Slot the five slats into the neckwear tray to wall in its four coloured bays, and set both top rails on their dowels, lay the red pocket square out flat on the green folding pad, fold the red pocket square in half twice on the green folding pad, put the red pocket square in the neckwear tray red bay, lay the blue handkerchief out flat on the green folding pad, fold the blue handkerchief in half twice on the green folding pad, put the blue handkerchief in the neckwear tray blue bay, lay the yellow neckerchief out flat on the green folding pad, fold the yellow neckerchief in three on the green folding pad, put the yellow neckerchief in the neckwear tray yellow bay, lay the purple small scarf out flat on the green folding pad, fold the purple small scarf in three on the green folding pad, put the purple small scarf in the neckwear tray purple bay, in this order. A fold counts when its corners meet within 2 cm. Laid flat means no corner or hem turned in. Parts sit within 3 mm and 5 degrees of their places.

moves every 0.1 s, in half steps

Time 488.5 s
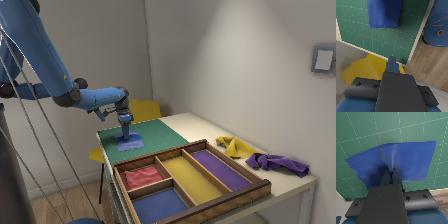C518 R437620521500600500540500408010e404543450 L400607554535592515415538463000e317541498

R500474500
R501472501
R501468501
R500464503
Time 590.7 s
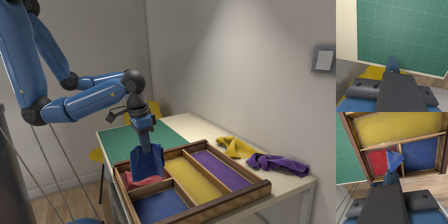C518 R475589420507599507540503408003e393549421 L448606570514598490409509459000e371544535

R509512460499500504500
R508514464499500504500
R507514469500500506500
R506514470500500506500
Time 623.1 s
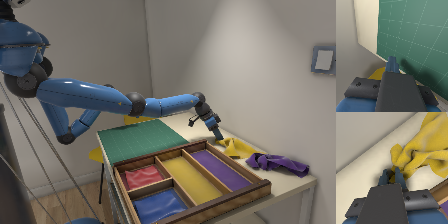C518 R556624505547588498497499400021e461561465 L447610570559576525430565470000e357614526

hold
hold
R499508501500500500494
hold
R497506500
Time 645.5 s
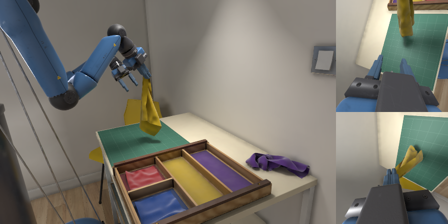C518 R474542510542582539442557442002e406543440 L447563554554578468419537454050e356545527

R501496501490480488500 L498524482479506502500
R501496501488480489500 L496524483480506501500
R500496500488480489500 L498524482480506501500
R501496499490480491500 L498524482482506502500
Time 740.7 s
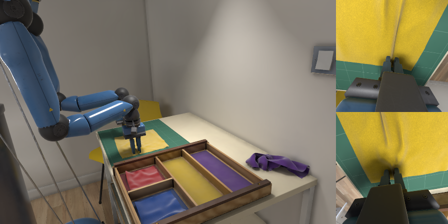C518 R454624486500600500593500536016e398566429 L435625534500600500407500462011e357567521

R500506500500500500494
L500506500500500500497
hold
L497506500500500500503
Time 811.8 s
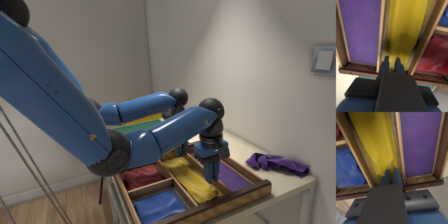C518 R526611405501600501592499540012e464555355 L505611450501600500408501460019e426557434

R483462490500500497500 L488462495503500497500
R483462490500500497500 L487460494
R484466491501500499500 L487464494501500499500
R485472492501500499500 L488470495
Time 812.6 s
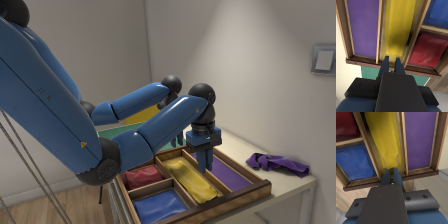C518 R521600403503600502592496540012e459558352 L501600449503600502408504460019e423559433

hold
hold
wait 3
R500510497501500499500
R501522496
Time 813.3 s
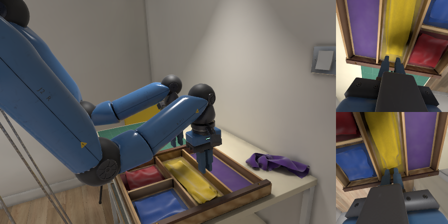C518 R521601403504600502592496540012e459558352 L501600449503600501409504460019e423559433

R501532493500500497500
R502538491501500496500
R504544493501500496500
R504546493501500496500
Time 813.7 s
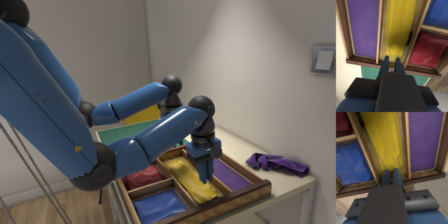C518 R522609401506600503591494540012e457560350 L501600449503600502409504460019e423559433

R504542493501500496500
R503536494501500496500
R500530497
R499524499
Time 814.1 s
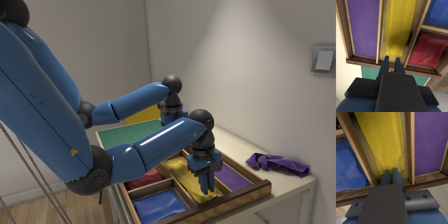C518 R522618400508600503591491540012e455561348 L501600449503600502409504460019e423559433

R499518499
R500514500
R500510500
R500506500
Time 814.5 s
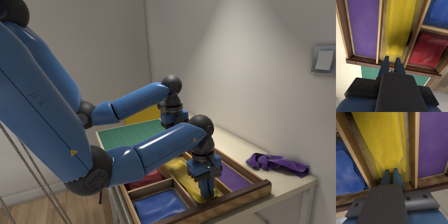C518 R522621400508600503591491540012e455561348 L501600449503600502409504460019e423559433

hold
hold
hold
R500502500
hold
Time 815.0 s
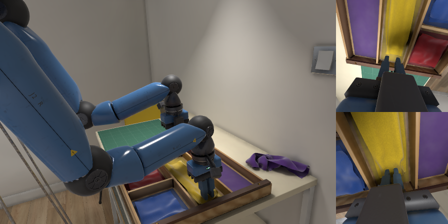C518 R522622400508600503591491540012e455561348 L501600449503600502409504460019e423559433

R500504500
R499504499
R499504499
R500504500
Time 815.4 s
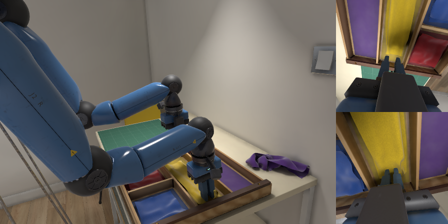C518 R522623400508600504591491540012e455561348 L501600449503600502409504460019e423559433

R501504501500500500505
R501504501
R504504501500500500510
R506504503
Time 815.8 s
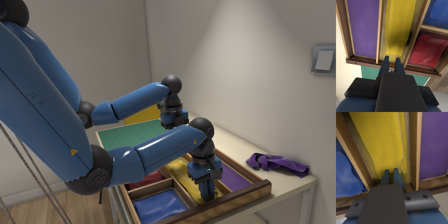C518 R523623400508600503591491540020e456560348 L501600449503600502409504460019e423559433

R506504503500500500507
R506504503
R504504501500500500505 L500500500
R506504503
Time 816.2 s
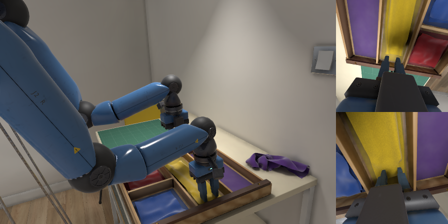C518 R524623401508600503591491540031e457560349 L501600449503600502409504460019e423559433

R504504501500500500506
R506504503
hold
R501504501501500499497
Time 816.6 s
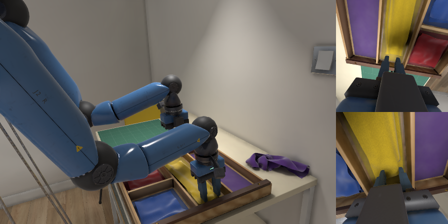C518 R525623401508600503591492540038e458559350 L501600449503600502409504460019e423559433

R501504501500500500500
R501504501499500504496
R501504501498500509490
R503502500496500507503
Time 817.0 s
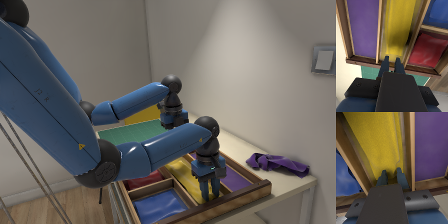C518 R525623401504600502592495540028e460558351 L501600449503600502409504460019e423559433

R501502499496500507500
R500502500496500507500
R500502500497500506500
hold
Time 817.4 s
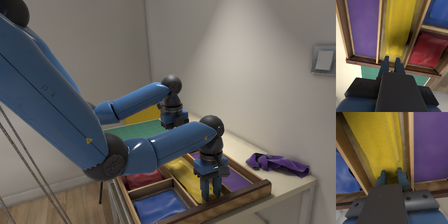C518 R525623401500600499592501540032e463556353 L501600449503600502409504460019e423559433

R500502500
R500504500
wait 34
R500496500
R500490500
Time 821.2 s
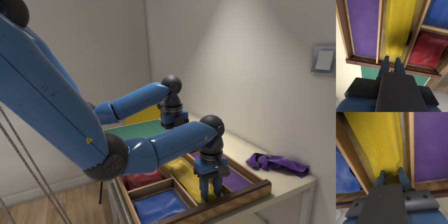C518 R525623401499600499592501540037e463557353 L501600449503600502409504460019e423559433

R500482500
R500474500
R499468501501500499500
R499464501503500497500
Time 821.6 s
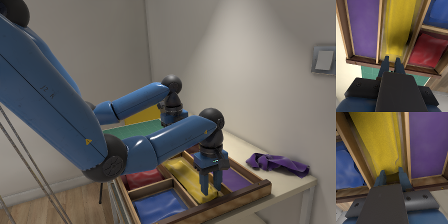C518 R525617401500600500592500540037e462557353 L501600449503600501409504460019e423559433

R500462503503500494500
R502460504504500493500
R502456507504500490500
R502454507504500490500
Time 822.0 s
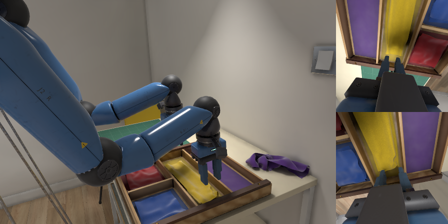C518 R525607403506600503591493540037e460558351 L501600449503600501409504460019e423559433

R503460506505500491500
R503468506504500493500
R502474504503500494500
R502480504501500496500
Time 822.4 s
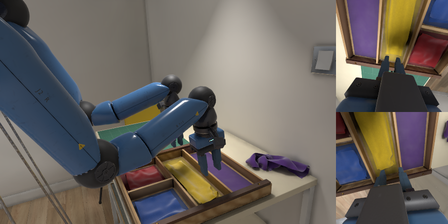C518 R526601404512599506591487540037e458559351 L501600449503600502409504460019e423559433

hold
hold
hold
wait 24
R504498504500494497500 L507498504501500496500
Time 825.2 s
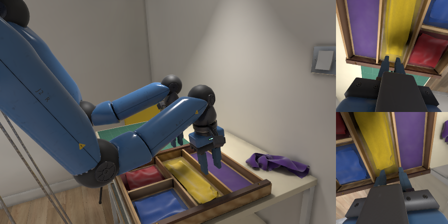C518 R526600404512599506591487540037e458559351 L501600449503600502409504460019e423559433

R513496509498488493500 L519494509501500493500
R522496515498484490500 L529492516502500489500
R526496519497480489500 L535490521504500487500
R529494521495476487500 L538488524504500487500
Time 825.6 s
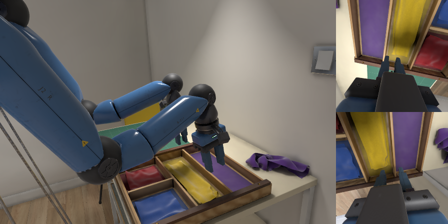C518 R530599407518598506584482550037e460558353 L507598452511599503409511460019e424558434

R532492521497474486500 L542486525505500486500
R532492521498474485500 L544486526505500483500
R531492523497474486533 L542488525505500483500
R532492524495472485500 L542488525503500484500
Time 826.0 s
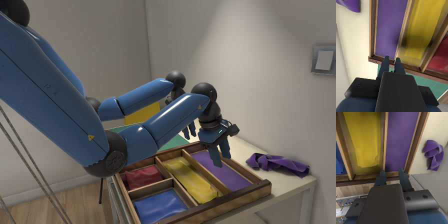C518 R537598412527596507570475567037e462556356 L516596458522597506411523460019e427556436

R534494522495472485500 L542486525503500484500
R534494522497474486500 L542488525506500484500
R532492524498474485500 L542486525506500484500
R531492523498474485500 L542486525505500483500
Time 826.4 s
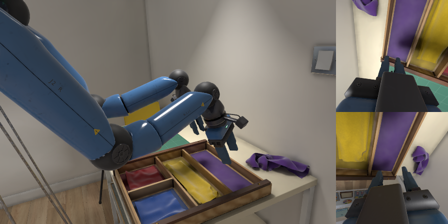C518 R545597417536593511552471581062e465554358 L526593463534594510414535462019e431554437

R531492523497474486500 L542486525505500483500
R532492524497474486500 L544486523503500484500
R532492524497474486500 L544484523503500484500
R531492525497474486500 L542486525503500484500
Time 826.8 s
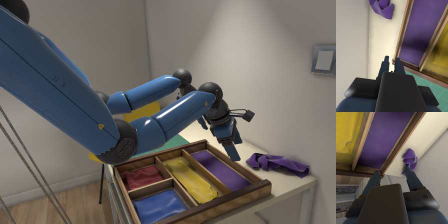C518 R552595422543589516531469590070e467551361 L536590469545589512419546463019e434552439

R531492525498474485500 L542486525505500483500
R529494524496474483500 L542484525506500484500
R529492524495474485500 L542484525506500484500
R531492525497474486500 L544484523505500483500
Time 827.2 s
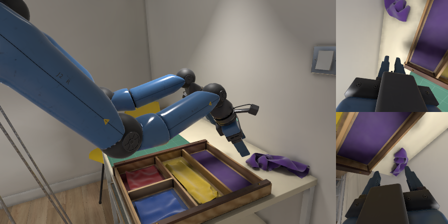C518 R559594428549584522509470595070e470549363 L546587474555582516426557465019e438549442

R531494525497474486500 L542486525503500484500
R529492524498472485500 L544484526503500484500
R528492523497474486500 L541486524503500484500
R527492521498478487500 L535486521505500486500
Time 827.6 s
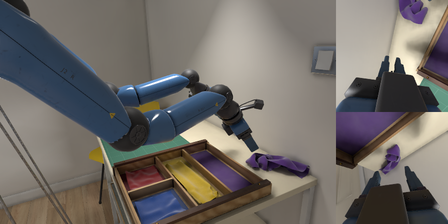C518 R566592433552580530486473595070e474546364 L555584480564574518433566466019e442545444

R522494517498480490500 L529488518504500487500
R516496512497484492500 L523490513502500491500
R510496509498490493500 L515494508503500494500
R504498504 L507496504
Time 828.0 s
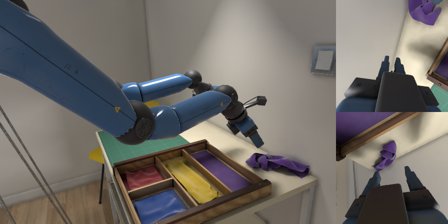C518 R570592437553577535473476593070e476543365 L561582483569569519438571468019e444542445

hold
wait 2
R500500500
hold
hold
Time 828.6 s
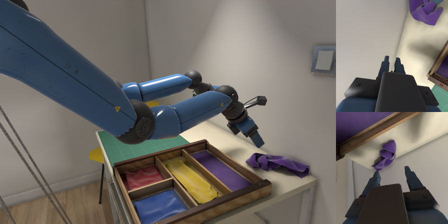C518 R570592437553577535473476593070e477543366 L561582483570569519438572468019e444542446

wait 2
L500498500
R500498500e499512499 Le500512500
Re499520499 L500498500e500520500
R500498500500498500500e499524499 L499498499e500522500
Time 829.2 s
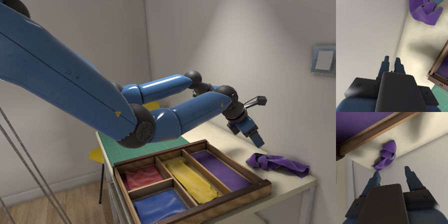C518 R570591437553577536472476593070e477546366 L561582483570569520438572468019e444544446

R500496500e500524500 L500496500e501522501
Re500528500 Le501526501
Re501532501 Le503530503
Re503534503 Le504534501
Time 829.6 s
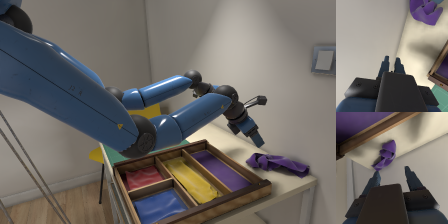C518 R570591437553577536472476593070e477552365 L561581483570569519438572468019e445550446

Re503536503 Le504534501
Re504536504 Le506534503
Re504536504 Le506534503
Re506534505 Le507534504
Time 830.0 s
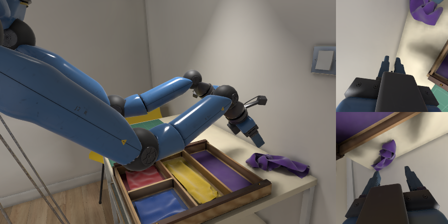C518 R570591437553577536472476593070e477560366 L561581483570569520438572468019e446558446

Re506534505 Le507532504
Re506532505 Le507532504
Re506532505 Le509532502
Re507532507 Le510530504
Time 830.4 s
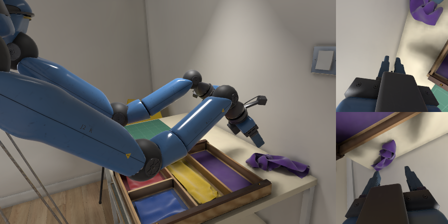C518 R570591437553577536472476593070e479567367 L561581483570569520438572468019e448565447

Re507530507 Le510528504
R500500500e506526505 Le507524504
Re506520505 L500500500e506520503
Re504518504 Le506518503
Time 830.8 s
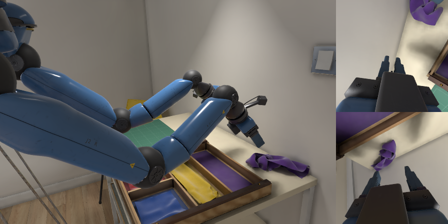C518 R570591437553577536472476593070e480573368 L561582483570569520438572468019e450571447

Re504514504 Le504514501
L499500499
R499502499e501508501 Le501508501
R499502499
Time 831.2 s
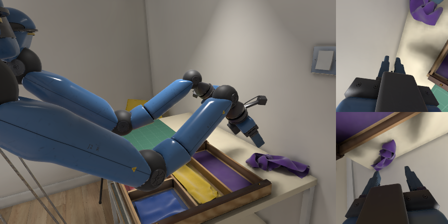C518 R570592437553577536472476593070e481576369 L561582483570569519438572468019e451573448

hold
hold
hold
R501504499503506503500
